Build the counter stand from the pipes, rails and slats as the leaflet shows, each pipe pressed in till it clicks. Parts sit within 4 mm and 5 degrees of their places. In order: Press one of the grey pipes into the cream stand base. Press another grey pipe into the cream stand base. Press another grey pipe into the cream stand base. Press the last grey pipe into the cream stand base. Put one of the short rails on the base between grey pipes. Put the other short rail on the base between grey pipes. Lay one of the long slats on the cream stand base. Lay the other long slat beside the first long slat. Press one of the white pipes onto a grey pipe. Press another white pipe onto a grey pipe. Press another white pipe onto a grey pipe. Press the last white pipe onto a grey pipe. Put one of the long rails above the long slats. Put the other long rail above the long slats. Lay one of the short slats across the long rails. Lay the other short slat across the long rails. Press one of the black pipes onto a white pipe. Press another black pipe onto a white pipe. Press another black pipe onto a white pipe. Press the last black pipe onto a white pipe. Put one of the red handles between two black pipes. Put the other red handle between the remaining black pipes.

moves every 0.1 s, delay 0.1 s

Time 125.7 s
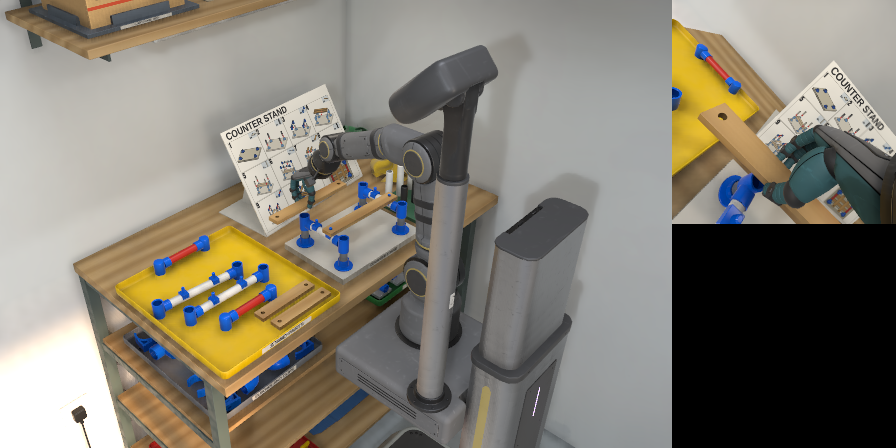C535 R487739621502600500429501570027t513519605i519558606m503559605e549666545

R559504523499502499500
R547508520
R535511515
R521509509500501500500
hold
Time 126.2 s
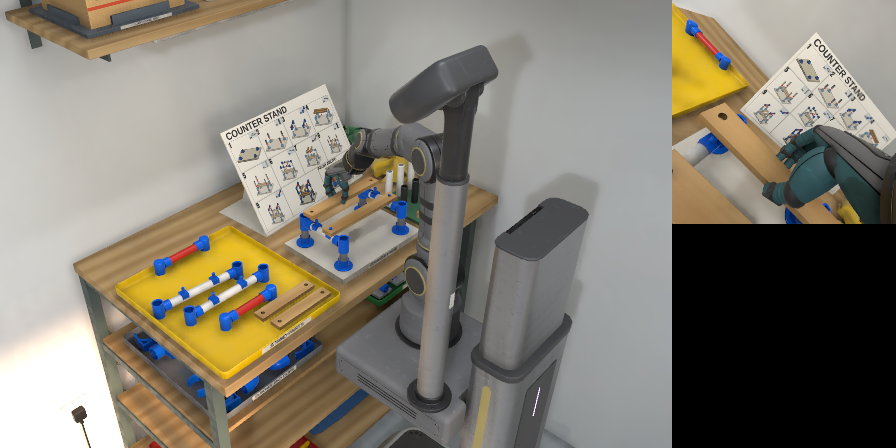C535 R504742628502600500430502572027t513519605i519558606m503559605e551665545

hold
R501501501
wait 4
R499500501
hold
R499500500
R499500500
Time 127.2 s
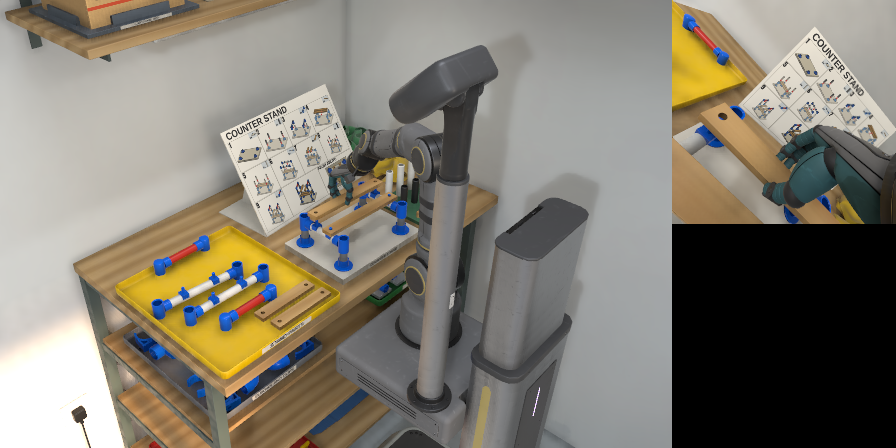C535 R505742629502600500431502572027t513519605i519558606m503559605e551666545

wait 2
R501500498501500500500
R502501496503500501500
R502503496
R501505497
R501507499
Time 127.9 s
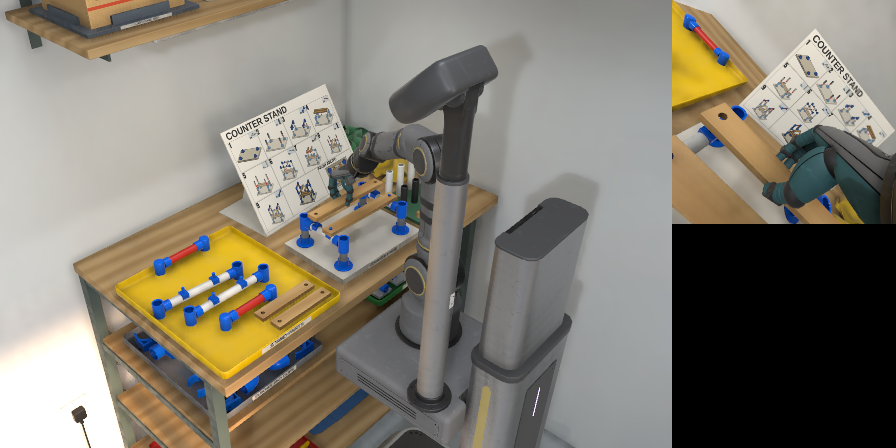C535 R505743628501600502430499572027t513519605i519558606m503559605e552665543

R501507500
R501507500
R501506500
hold
hold
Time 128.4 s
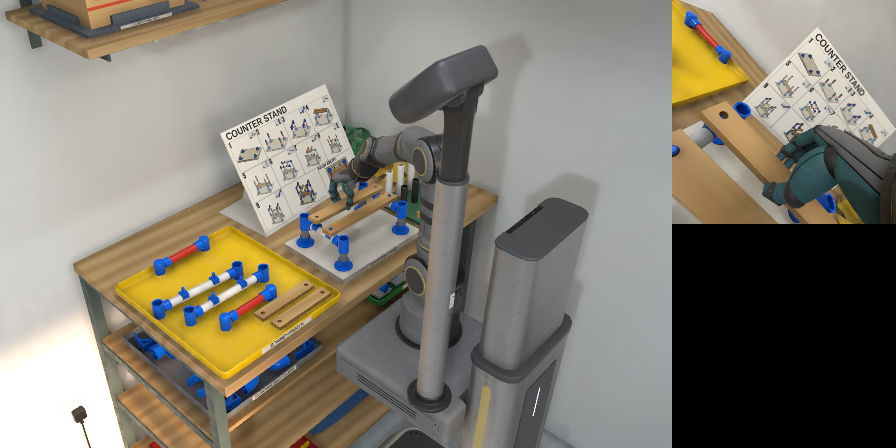C535 R506746627501600502430499572027t512519605i519558606m503559605e552665544

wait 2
R500502501
R500504501
R500506501
R500508500
R500506500
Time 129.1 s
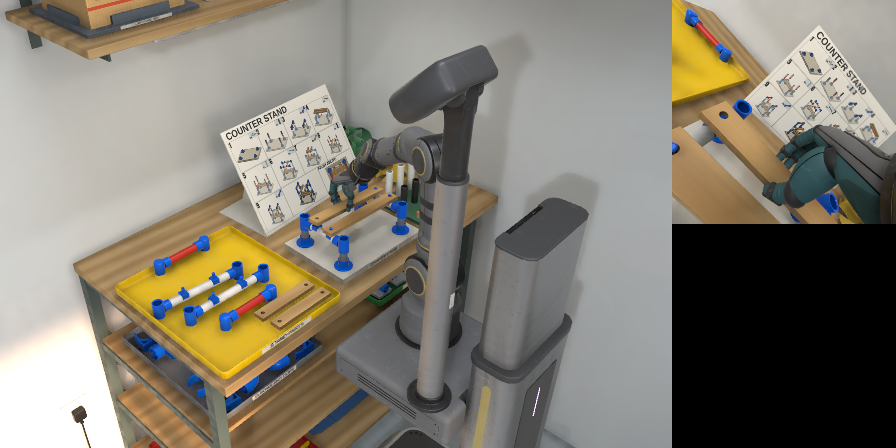C535 R506747628501600502431499572027t512519605i519558606m503559605e551665545

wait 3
Rt502514496i499490497m501496499
Rt501505499i499497499m500499500
R500499500t500499500i500501500m500501500
Rt500499500i500501500
R500498500t500498500i500502500m500502500
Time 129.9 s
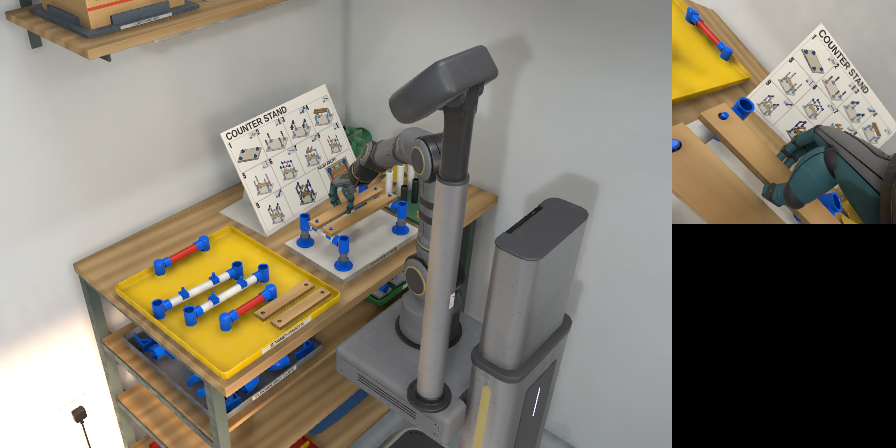C535 R506748627501600502430499572030t512518604i518559606m503560605e551666545

R500497501t500498500i500502500m500502500
R500493501t500496500i500506500m500505500
R500488500t500497500i500505500m500504500
R500483500i500503500m500502500
R501480500
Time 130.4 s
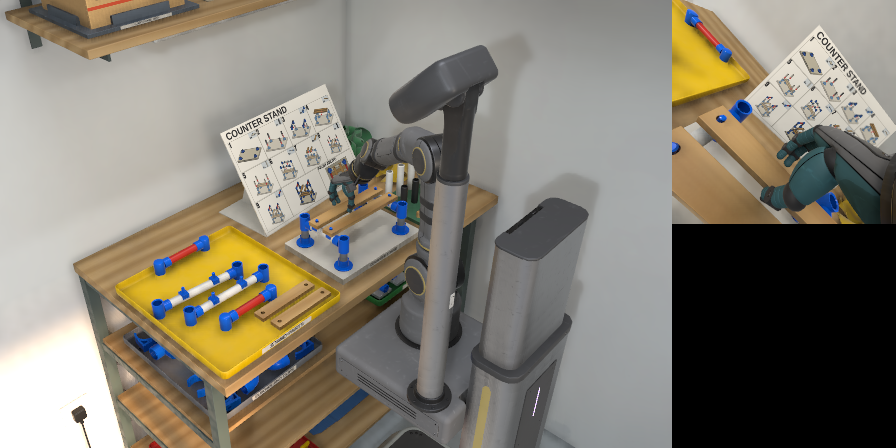C535 R506745627501600502431499572039t512514604i518565606m503565605e552665544

R501484501
Ri499499500
hold
hold
hold
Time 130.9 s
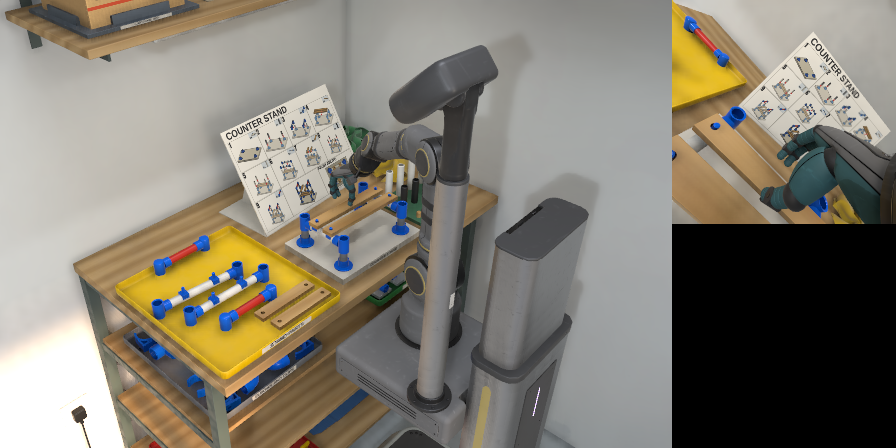C535 R506741627501600502431499572039t512514604i517564606m503565605e553665542

hold
B498496500
B493485501
B486471501
B482461501
B481460501
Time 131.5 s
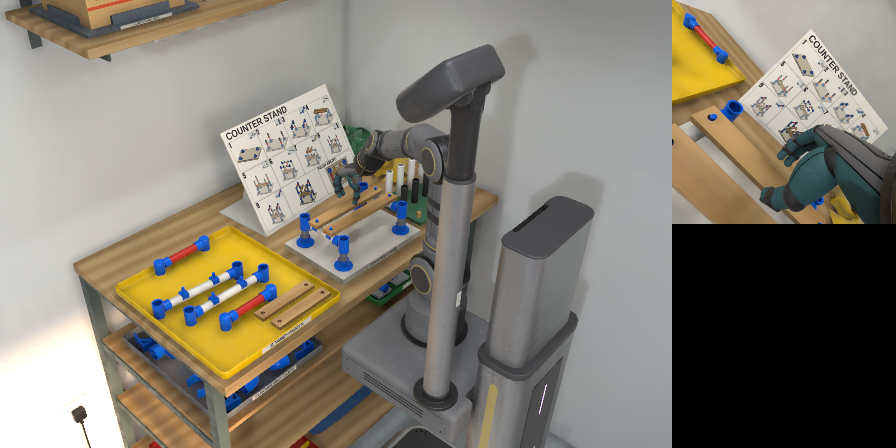C535 R511741629502600503430499572039t512514604i517564606m503565605e559665545

R499500500 B485468501
B492483501
hold
hold
hold
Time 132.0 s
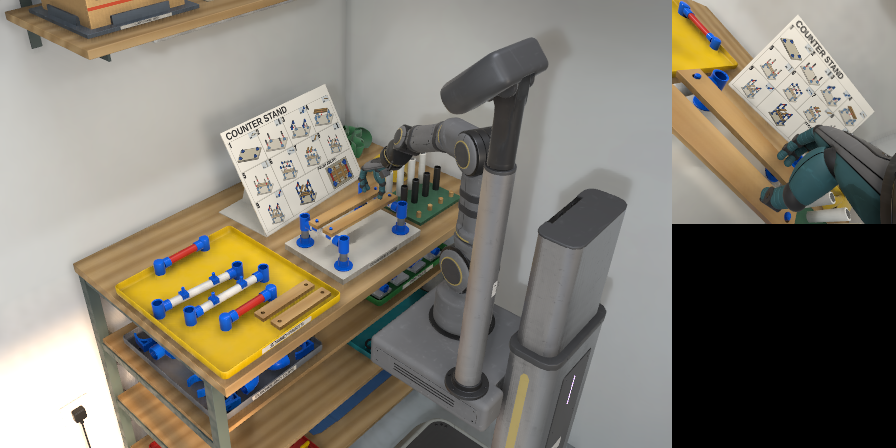C535 R524741635501600502430499572039t512514604i517564606m503565605e572665550

hold
hold
hold
R504499511t501501500i500498500
R508497522500501500500t501507499i500494499m500498500
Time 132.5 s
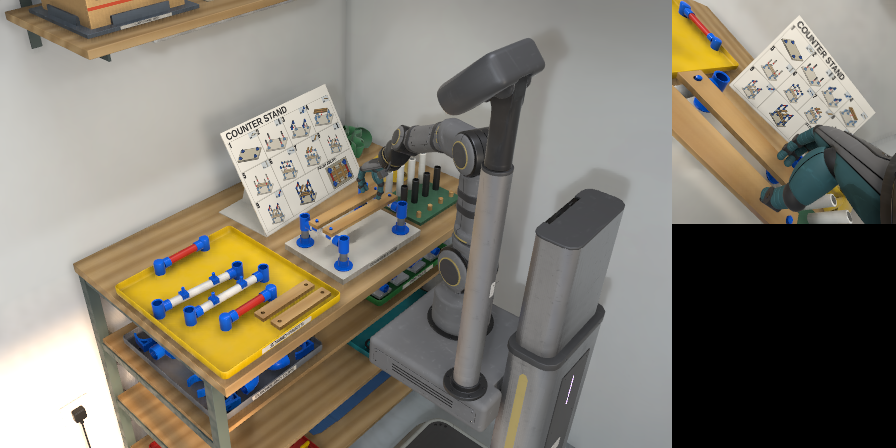C535 R525741635501600503430499572038t512514604i517564606m503565605e572665550

R514497537499502500500t500502500i500499500
R519498548499503500500t500507499i500495499m500497500
R523499559499503501500t500499500i500502500m500499500
R525499565500504501500
R526499567500504501500
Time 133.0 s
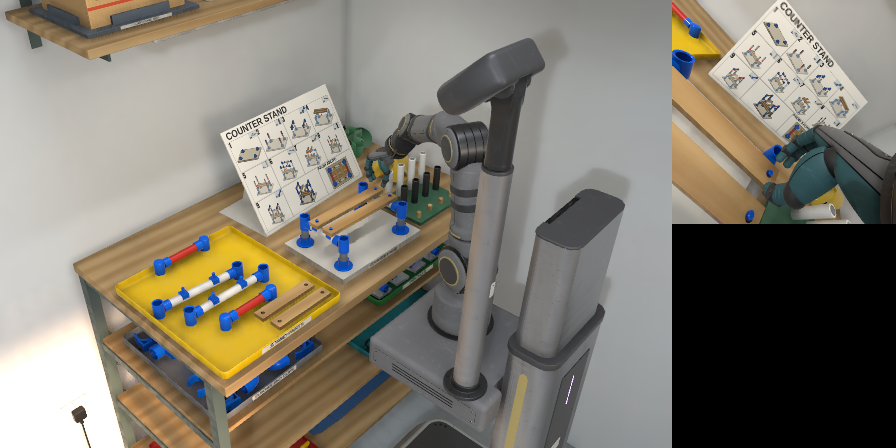C535 R530740650501600501432500573030t513518604i517560605m503562605e567667559

R526500563500504501500
R522505552
R517509539500502501500
R510509524
R505506513
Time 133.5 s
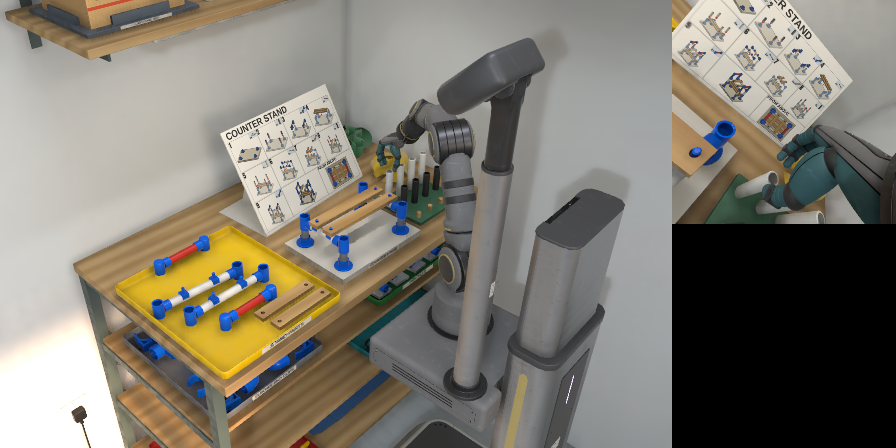C535 R539742672500600500435500576033t513517604i517562605m503562605e563675578

hold
hold
hold
hold
R498508498500500499500
R497517497
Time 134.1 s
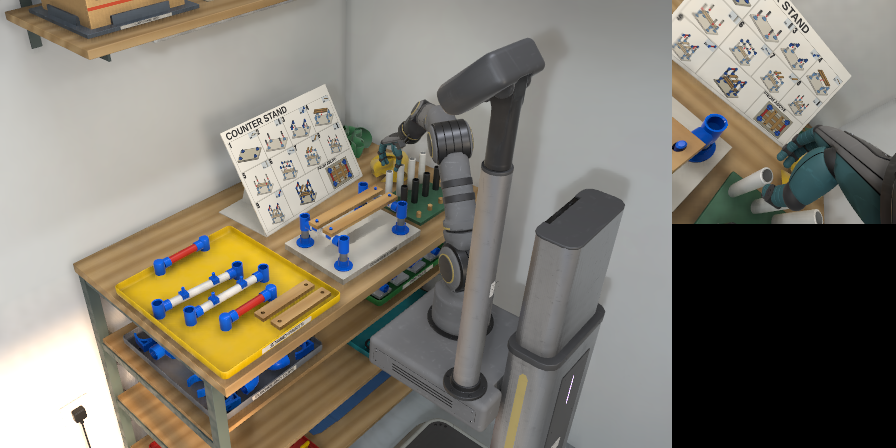C535 R539743673500600501435499576033t513517604i517562605m503562605e562675579

R497526497500501499500
R499531499
R500530500
R500526501
R499517500
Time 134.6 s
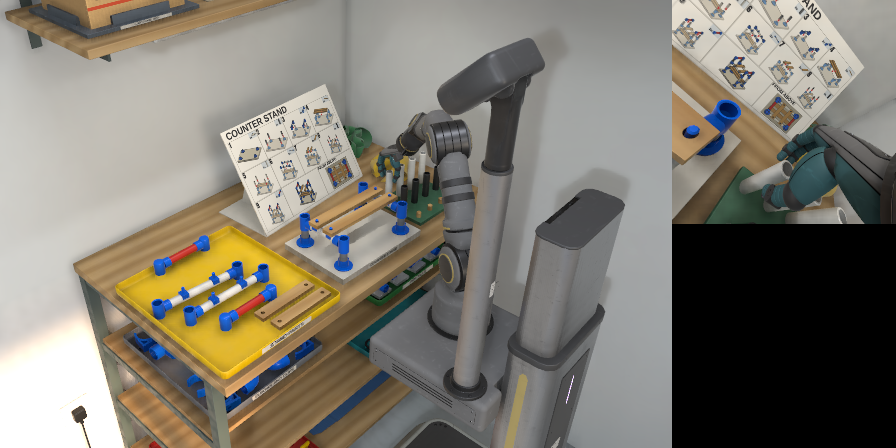C535 R539752672501600500436500577033t513517604i517562605m503562605e562677581

hold
R500504500
hold
hold
hold
R501500500t500502500i500498500m500497500
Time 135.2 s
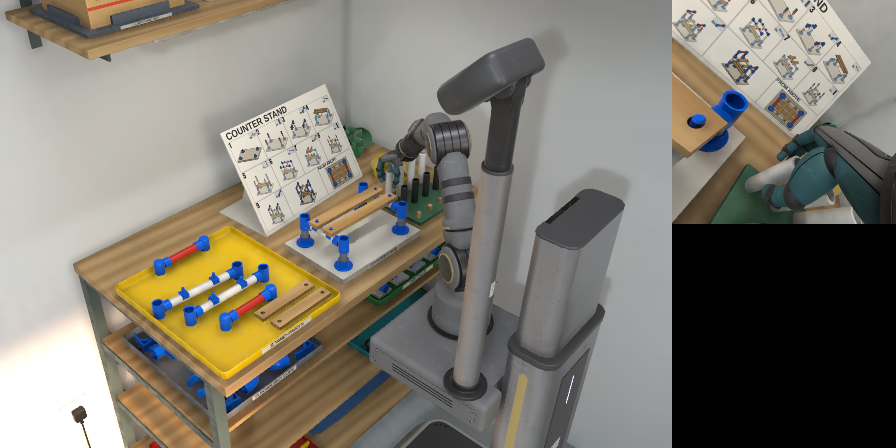C535 R538756672501600501436500577033t513517604i517562605m503562605e562678582

R502501499t500504500i500495500m500495500
hold
Rt500503500i500495500m500495500
Rt500503500i500495500m500495500
Ri500495500m500495500
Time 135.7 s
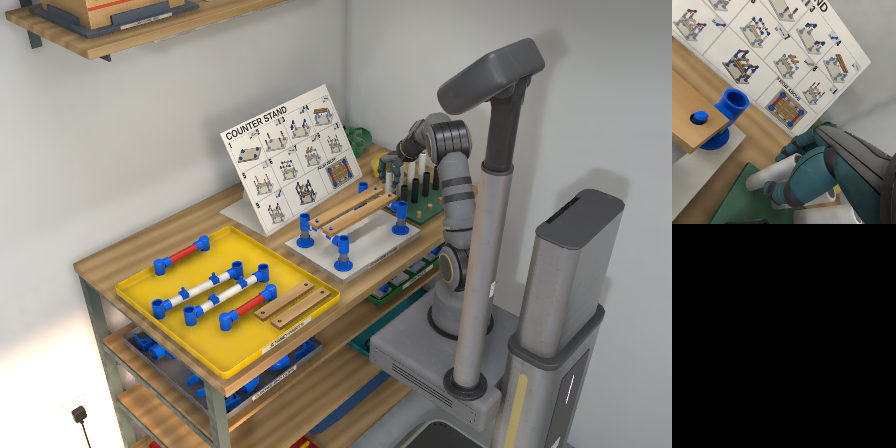C535 R539756672501600501436500577024t513520604i517557605m503557605e562677582

Rt500503500i500495500m500495500
Rt500503500i500495500m500495500
Rt500503500i500495500m500495500
Rt500499500i500499500m500495500
Rt500501500i500499500m500499500
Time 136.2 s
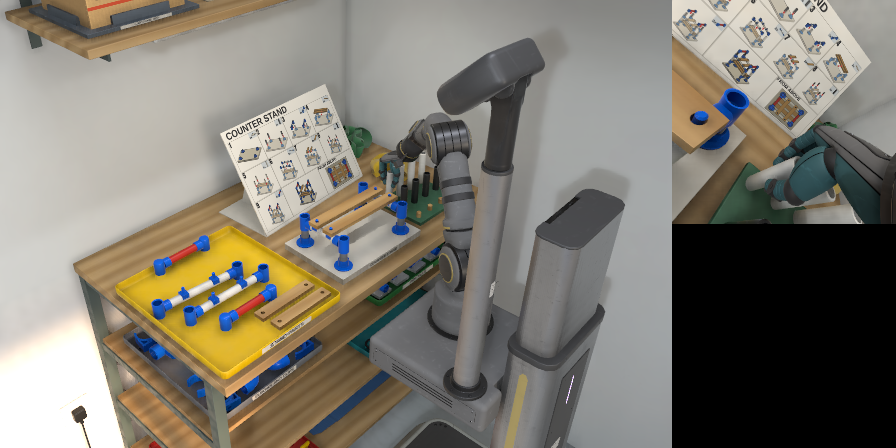C535 R539756672501600501436500577015t513523604i517551606m503550606e562677582

Rt500506499i500496499m500499499
R500499500t501512498i500493498
R500492500t500509498i500495498
R500481500t500509498i500494498m500497499
R499464498
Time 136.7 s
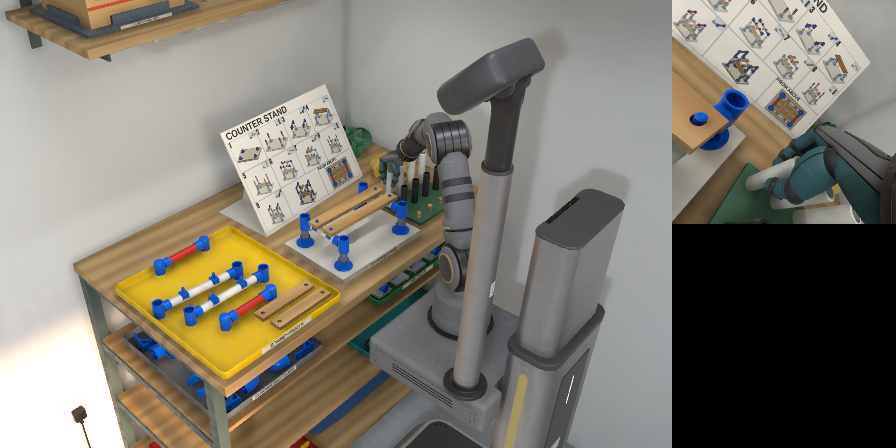C535 R539754672501600501436500577013t513524604i518550605m503550605e562677582

R496450495t501510497i499492497m500495498
R487441488
R476439479
R467445469t501511497
R460453461
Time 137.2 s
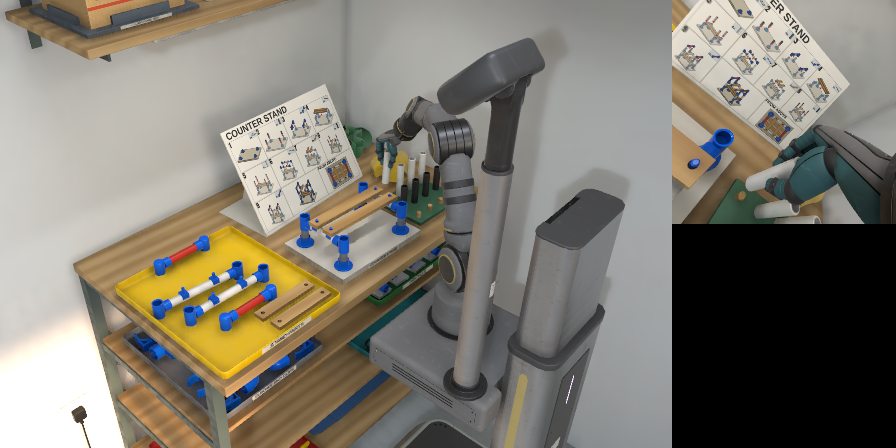C535 R533734667501600501436500577012t513524604i517549605m503549605e562672572

R455463456t502513496i500492497m501495498
R450472453t502514496i500491497
R447480452
R446487450499499500500
R444493448
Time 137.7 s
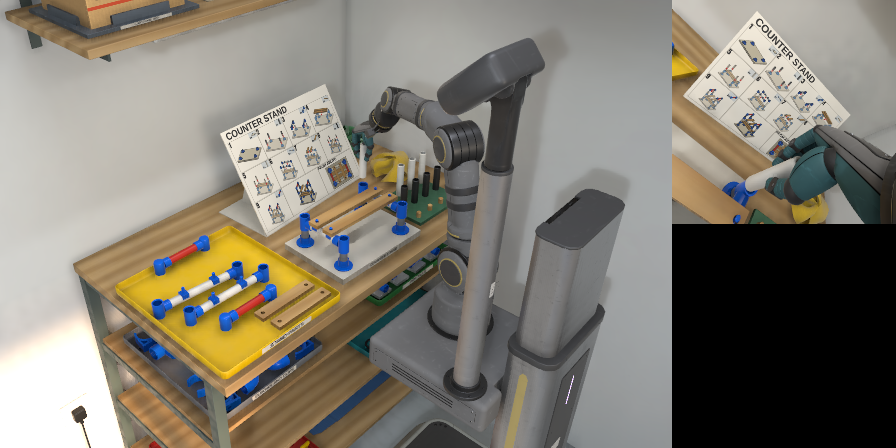C535 R515723649501600501436500577012t513524604i518549605m504549605e564667559

R442498447
R441505445
R442510446
R445513450
R451516455
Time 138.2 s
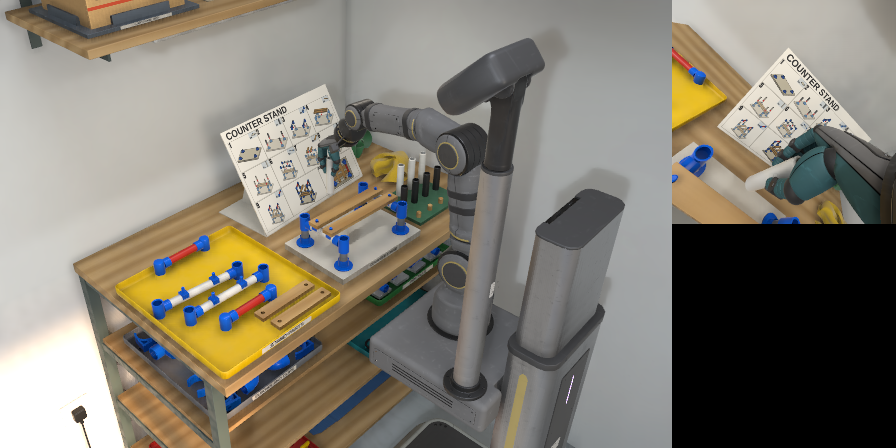C535 R494725629501600500436500577012t513525604i518549605m504549605e564666554

R460517465
R471518475
R483514485
hold
hold
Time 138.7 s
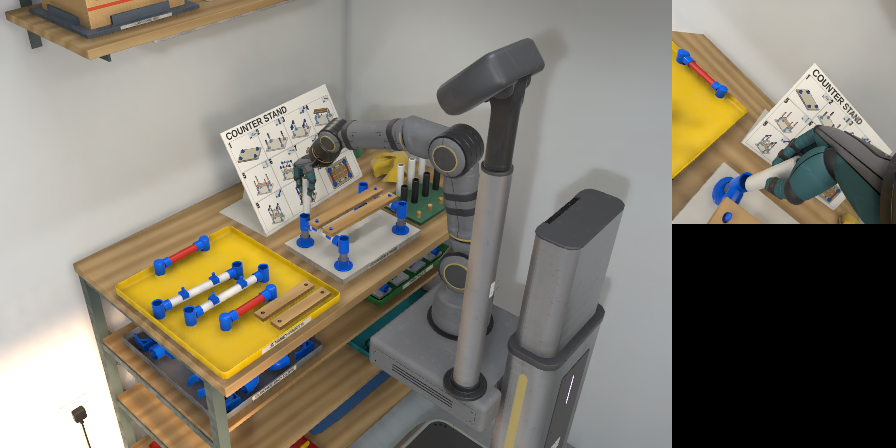C535 R483730619501600500436500577012t513525604i518549605m504549605e562667554

R499501500
hold
hold
R500500501t502512496i499492497
R499501501501500500500t502511497i499493498m500496498
R499503502503500499500t502509498i499494498
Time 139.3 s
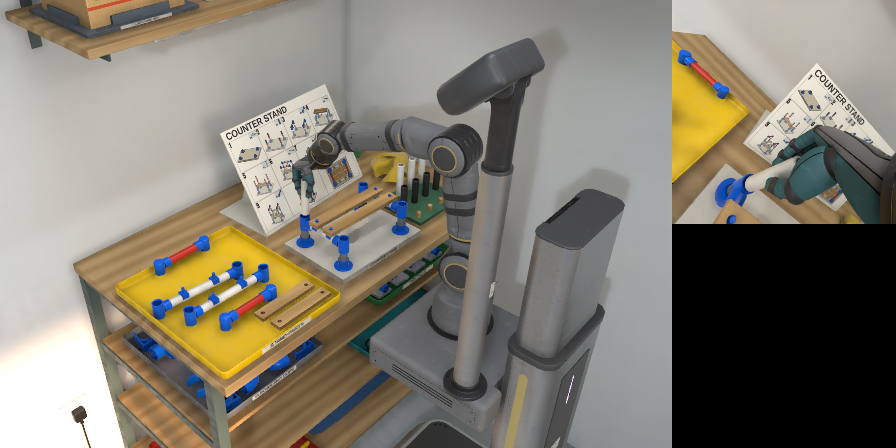C535 R482731618501600500436500577012t514525604i518549605m504549605e561667554

R498505502t501508498m500497499
R498506502i499494498
R499506502t500508498i499495498
R500507501t500507498
R500507501
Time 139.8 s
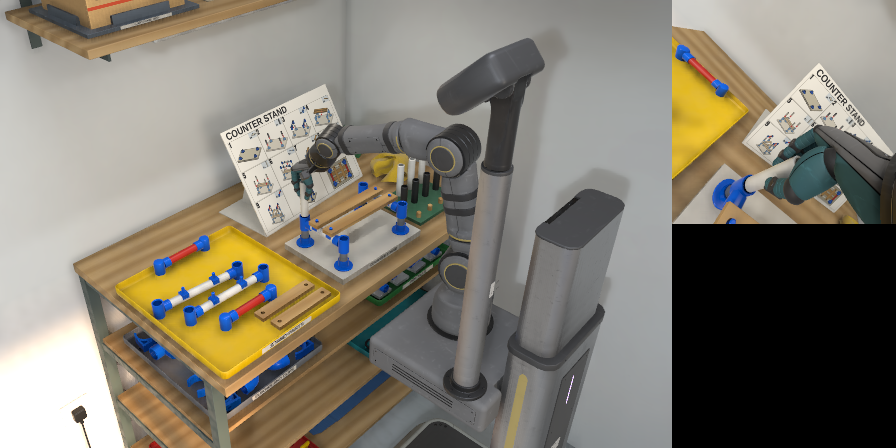C535 R481733619501600503436499576013t514524604i518550605m503549605e560667554

R500507500i500495499
R499506500
R499506500
R500506501t500507499
R500507501
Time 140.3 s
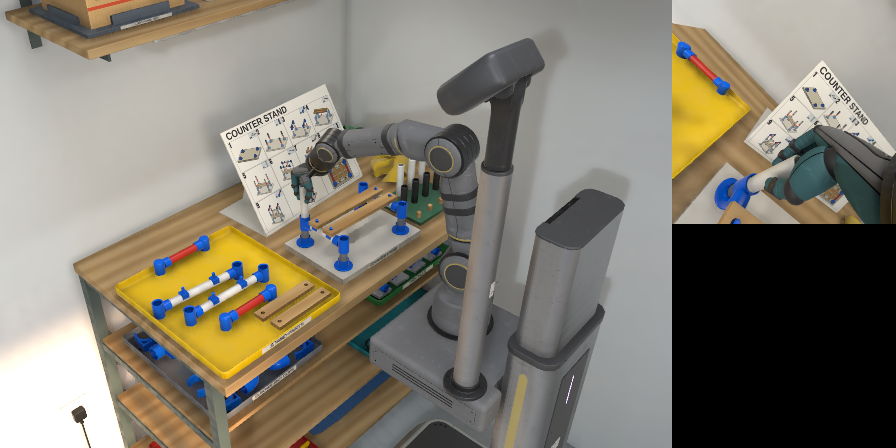C535 R481736619501600503436499576013t514524604i518550606m503549605e560667554

R500507501
R500507501
hold
R500503501
hold
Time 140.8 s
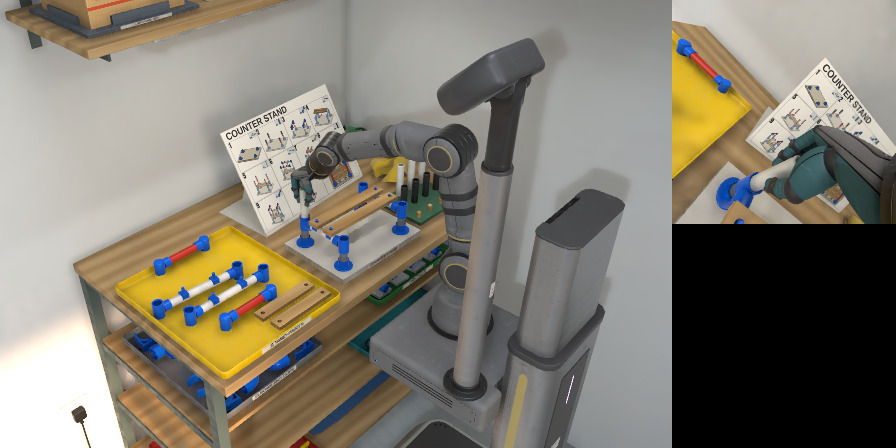C535 R481738619501600503436499576013t513524605i518549606m503549605e559667555

hold
R500502500
hold
Rt501505499i499497499m500498499
R500501500t500502500i500499500m500499500
R500500500t500499500i500501500m500501500
Rt500499500i500501500m500501500
R501499501t500498500i500502500m500502500
Rt500497500i500503500m500503500
R501497501t500495500i500508500m500508500
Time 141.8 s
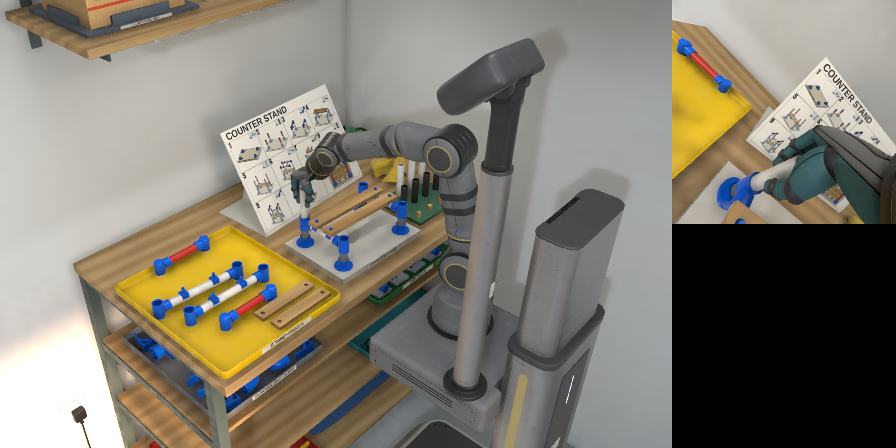C535 R481738619502600503436499576017t513522605i518551606m503551606e559667555

R500488500t500492500i500511500m500512500
R500477500500502500500t500495500m500510500
R502461502500504500500t500498500
R506450505499507500500
R518451517499508500500
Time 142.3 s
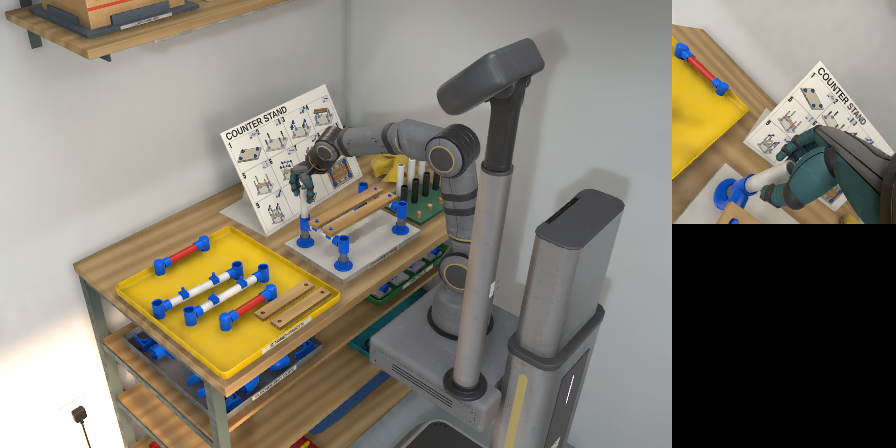C535 R481731619502600503437499578035t513516605i518562606m503563606e561667553

R531459529499510501500
R542478541500510501500
R548494547500510500500
R552508549500511500500
R554516549499511500500
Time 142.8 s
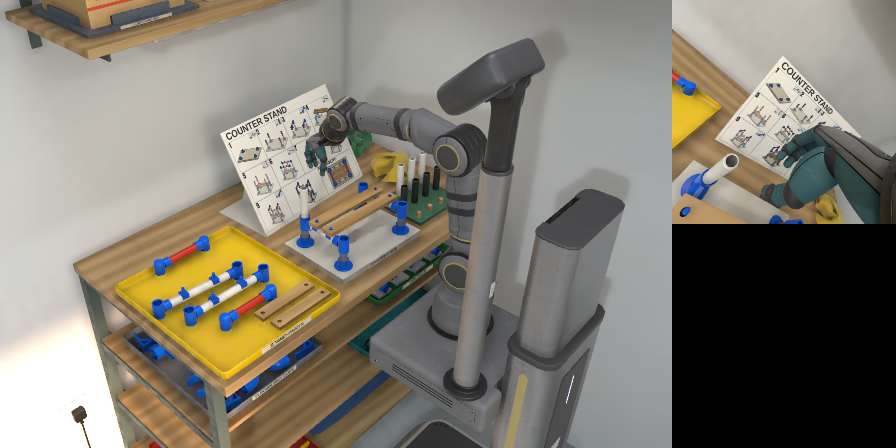C535 R494719631501600502448499585035t513516605i518563606m503563606e564666554

R556519548499511500500
R556519549500511500500
R556519550500511500500
R556520550500511500500
R557520551500511500500
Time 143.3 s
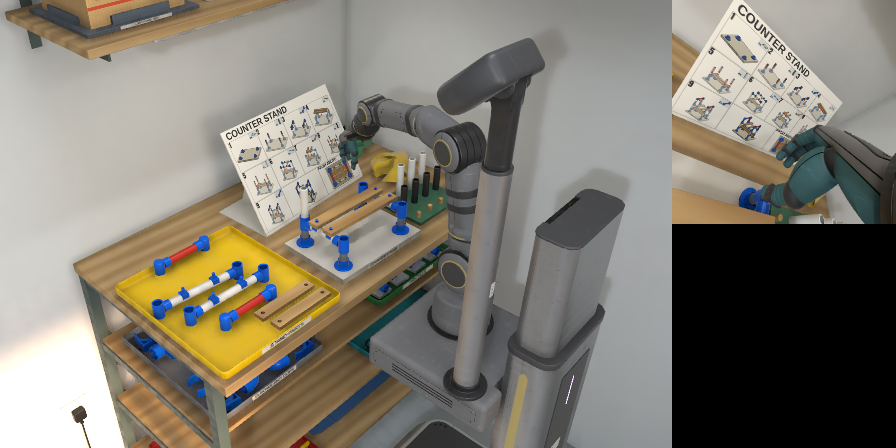C535 R514726650501600501460500592035t513516605i518563606m503563606e563667559

R557521551500511500500
R556522550500510500500
R555523549500510500500
R553524548500510501500
R549524545500510501500
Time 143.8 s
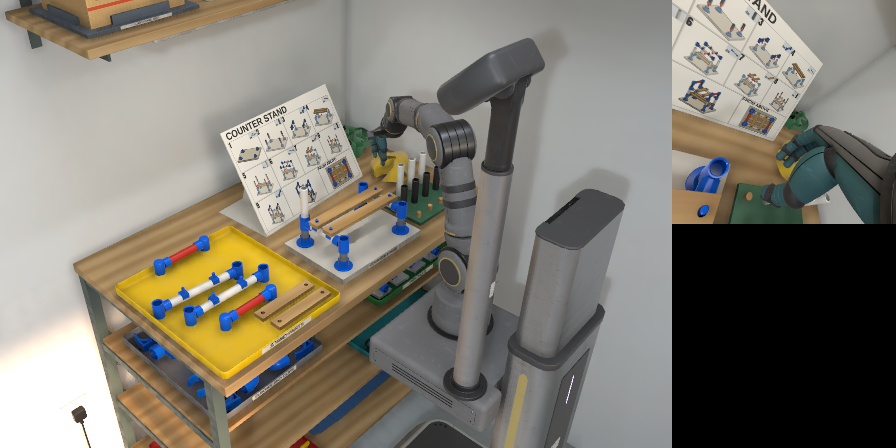C535 R533733667501600500472500596035t513516605i518563606m503563606e561670568

R539524536501508501500
R528522526501506500500
R516516515
R508510507
hold
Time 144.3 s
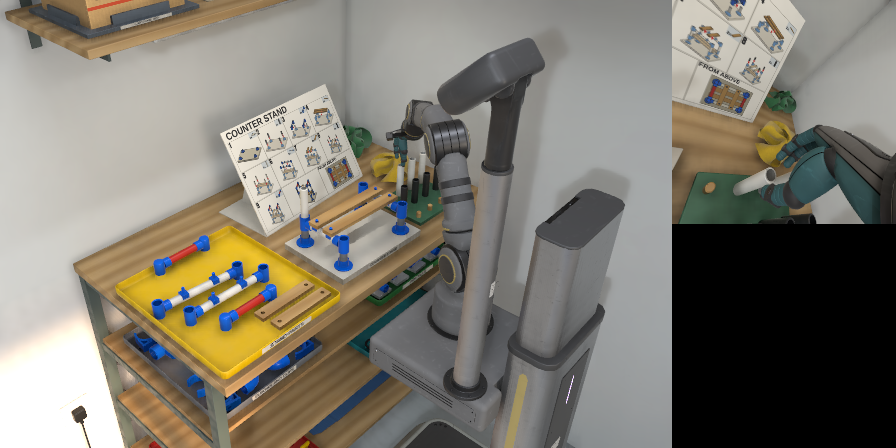C535 R548742680500600500482500598035t513516605i518563606m503563606e561676580

R501501501500501500500
hold
hold
hold
R498508500
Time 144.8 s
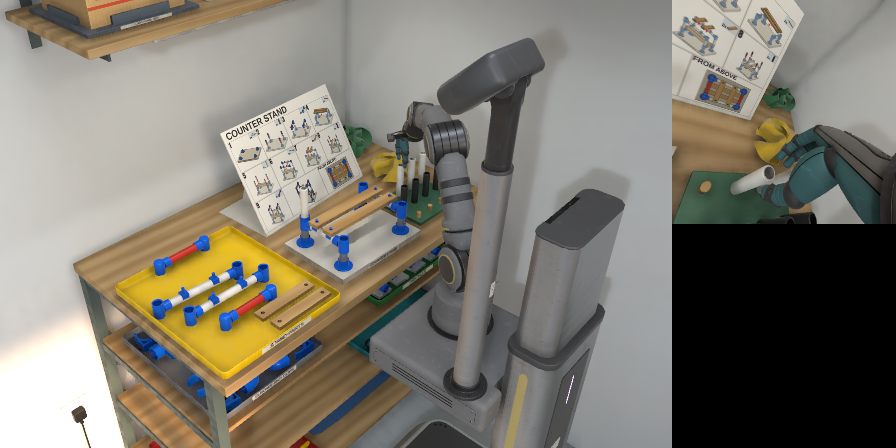C535 R548743681500600500483500599035t513516605i518563606m503563606e561676580

R496516500
R496526499
R496531500501499500500
R498531500
R499526501
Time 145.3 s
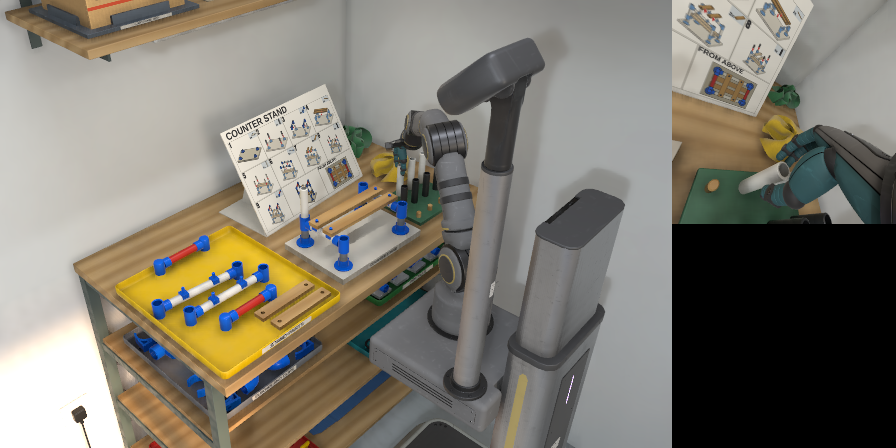C535 R547751681500600500482500598035t513516605i518563606m503563606e560677582

R500518500500500500500
hold
hold
hold
hold
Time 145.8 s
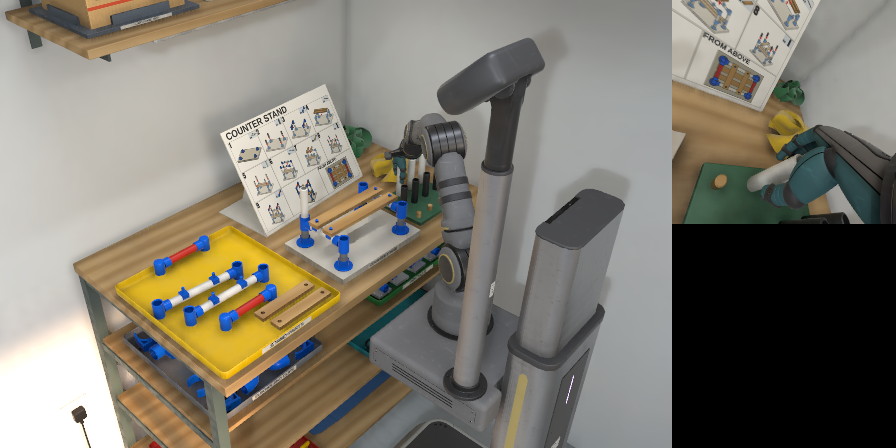C535 R547756681500600500482500598035t513516605i518563606m503563606e560679584

Rt500505500i500495500m500497500
R500500501t500507500i500493500m500494500
Rt500507500i500492500
Rt500506500i500492500m500494500
Rt500505500i500492500m500494500
Rt499505500i500492500m500494500
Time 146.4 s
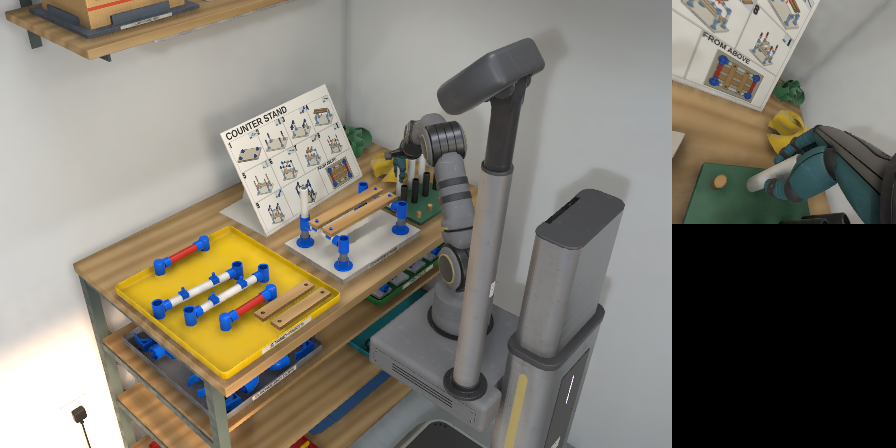C535 R547756681500600500482500598018t513524605i518553606m503555606e560679584

Rt499500500i500497499m500494500
Rm500494500
Rm500494499
Rt501507498i499495499m500499499
Rt501513497i499492498m501499499
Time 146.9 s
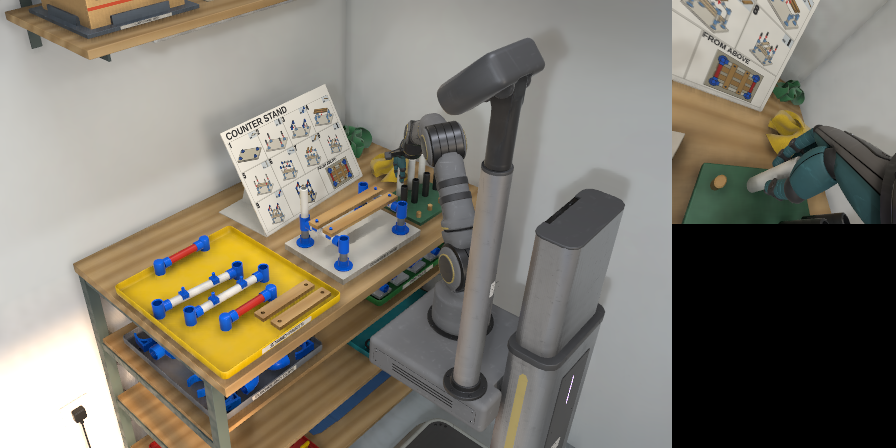C535 R547756681500600500482500598014t512523605i518550606m503549606e560679584

Rt501515496i499491498m501499499
R500498500m501497498
R500491500m500496498
R499481499t502512497
R497468497
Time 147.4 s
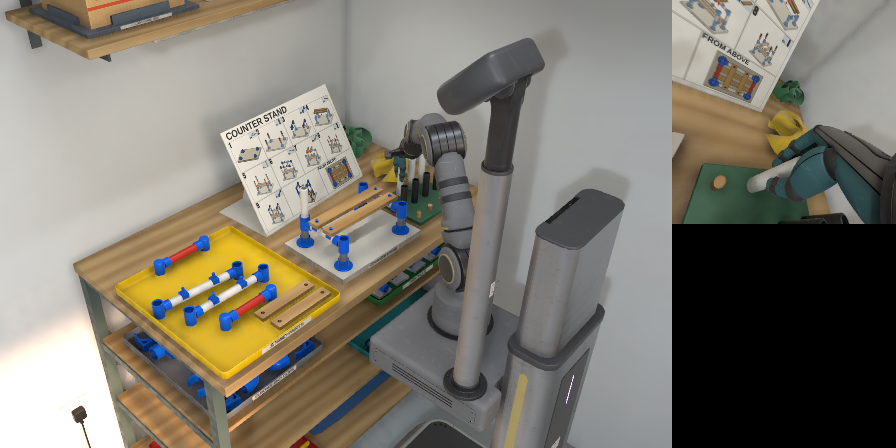C535 R547755681500600500482500598012t512525605i518549606m504551606e560679584

R494458492
R489452480
R484451466
R479456454
R475462447t502513497i499491497m500495498
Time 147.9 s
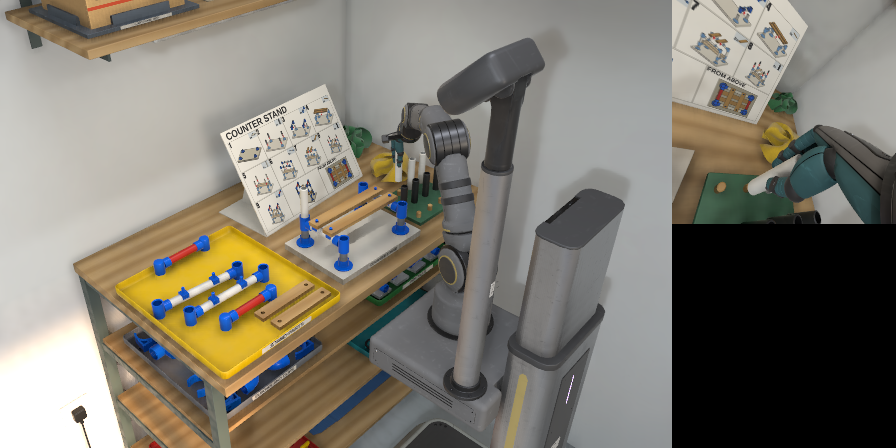C535 R543738673500600501482499598012t512525605i518549606m503551606e561672572

R474470442t502514496i499490496
R473474439t502515495m500494497
R472478436i500489496
R472479434
R471481434m501495498
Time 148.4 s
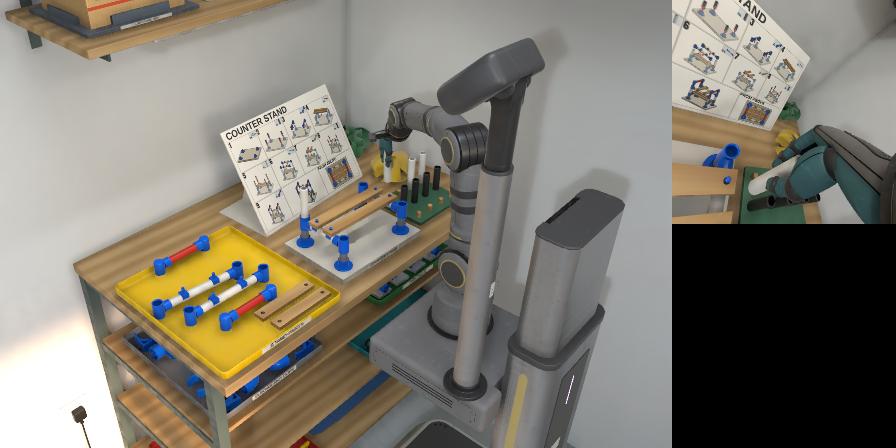C535 R534728652500600501482499598011t512526605i518548606m503550605e567666557

R470483434
R470487435
R469491436
R469497437
R470501437
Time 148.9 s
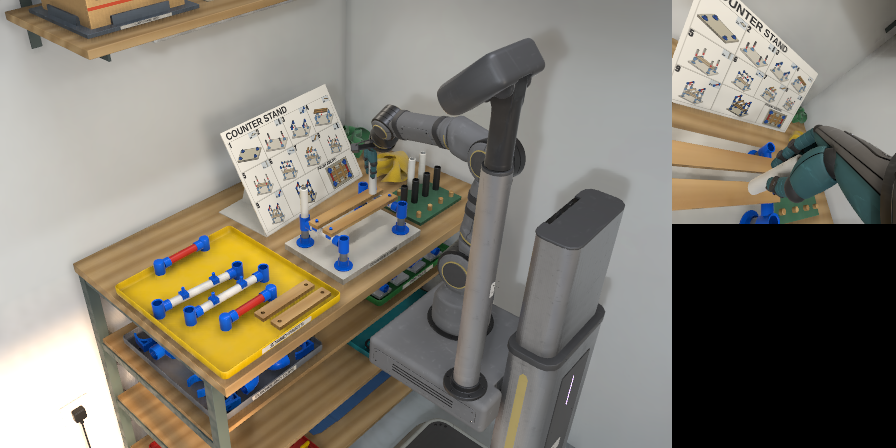C535 R523723627500600501482499598011t512526605i519548606m503551605e579665543

R471505436
R471507436e513503490
R472512440
R474516447
R481521461
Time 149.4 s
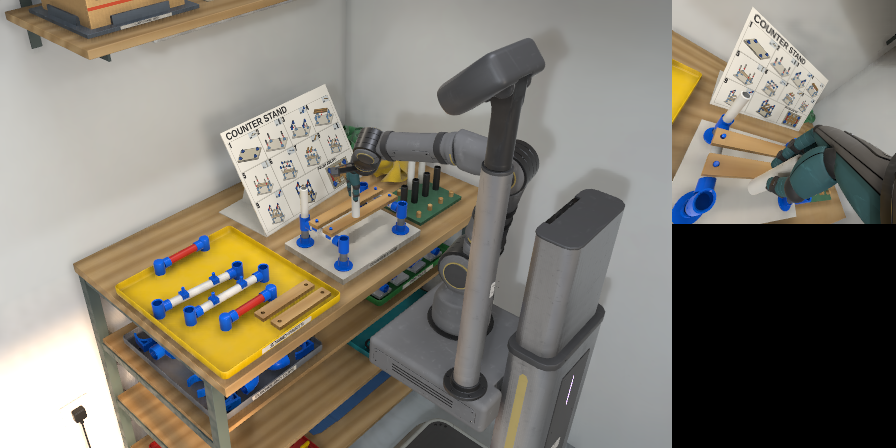C535 R512725603500600501482499598011t512526605i519548606m503551605e585667537

R488522474
R493517487
R497510494t502511497i498493497m500496498
hold
hold
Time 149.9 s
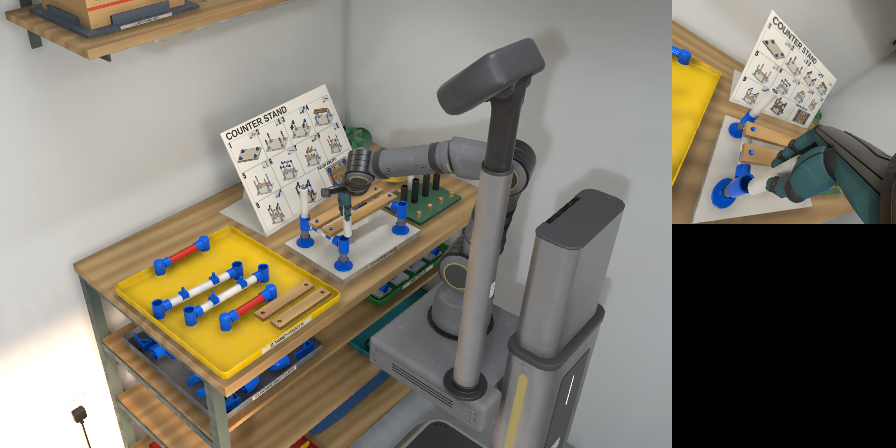C535 R508732594500600501482499598011t512526605i519548606m503551605e584667537

hold
hold
R496500502499500502500
R493499503499500504500
R493499503
R495499502
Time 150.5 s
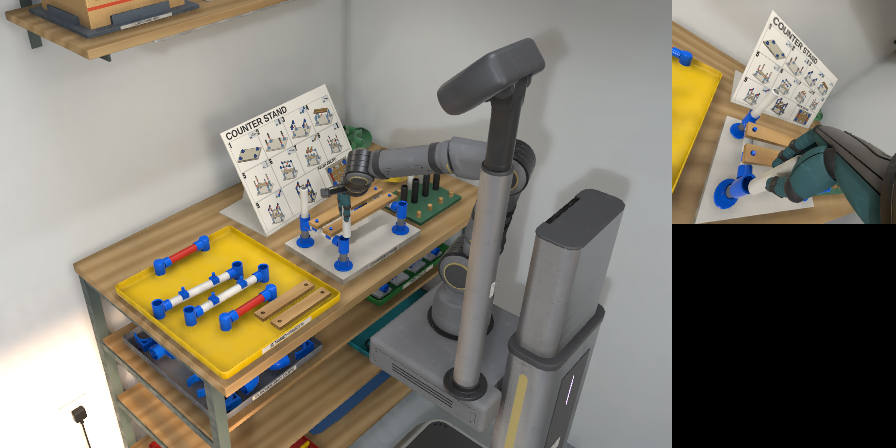C535 R507732594499600500482500598012t512525605i518548606m503551605e584666537

hold
hold
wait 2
R501501500500501500500t502509498i500494498m500497499
R501503500t501508498i500495498
R501505500
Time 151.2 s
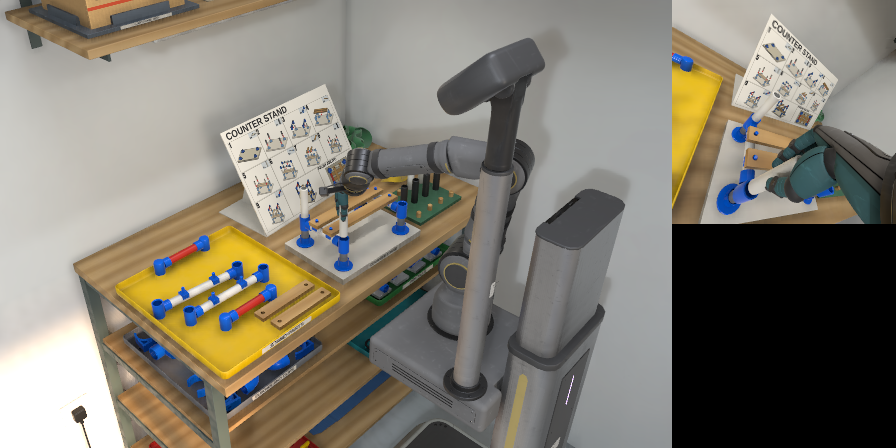C535 R506732594497600500483500599012t512525605i518549606m503551605e584666538

R500506501t501508498i499495499
R500507501t501507498i499496499
R500507501
R500508500
R499507500m501498499
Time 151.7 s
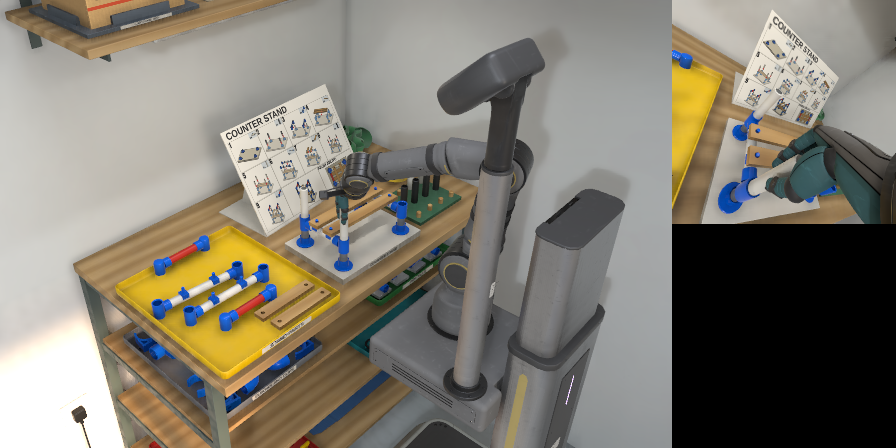C535 R506734594497600500483500599012t512525605i518549606m503551605e583666538

R499507500
R499507501500500501500
R500507501t501506499
R500506501m500497499
R500506501
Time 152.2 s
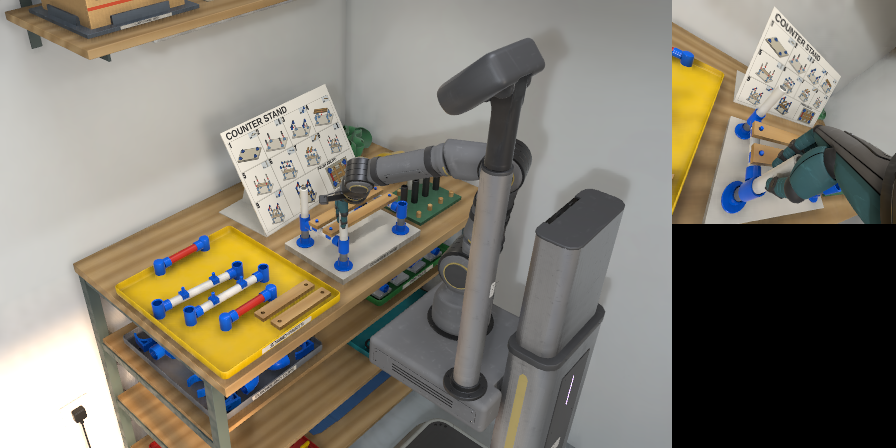C535 R506737594496600500483499599013t512525605i518549606m504551605e582666538

R500506501
hold
hold
Rt500507498
R500502501t500508498
Rt500509498i500495498
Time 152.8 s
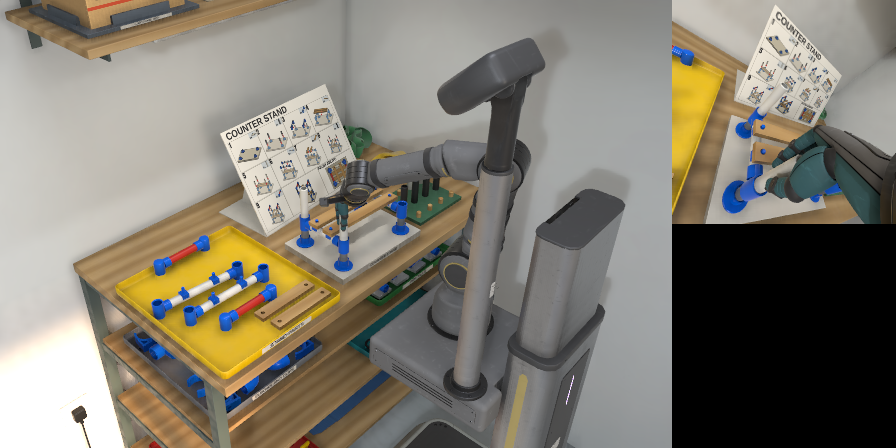C535 R506738594496600500483499599012t512525605i518549606m503551605e582666538

hold
Rt500506499i500496499
R500501501t500502500i500499500m500499500
R500500501t500499500i499501500m500501500
Rt500499500i499502500m500502500
R499499501t500498500i500502500m500502500
Rt500498500i500503500m500503500
R499497500t500495500i500507500m500505500
R499488501t500492500i500512500m500510500
R499476501t501494499m500508500
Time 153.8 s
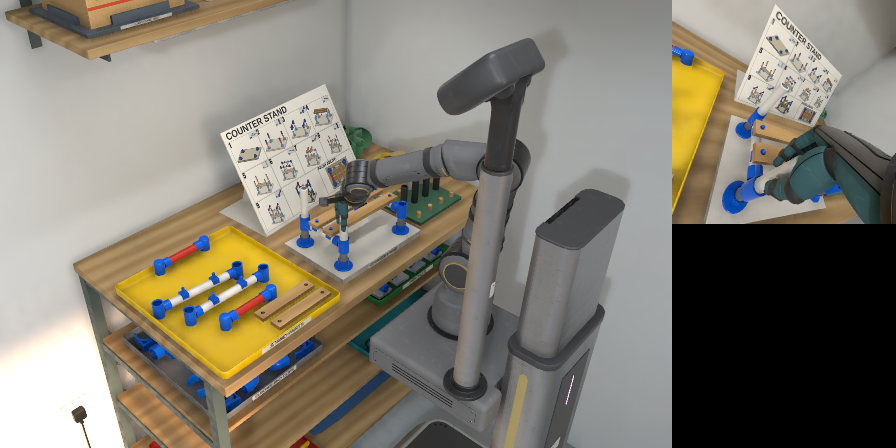C535 R506738594496600500483499599022t512520605i518554606m503556605e582666538

R499459502500502499500
R500446502500503499500
R504437509500504499500
R510437519500504499500
R520453535500504499500
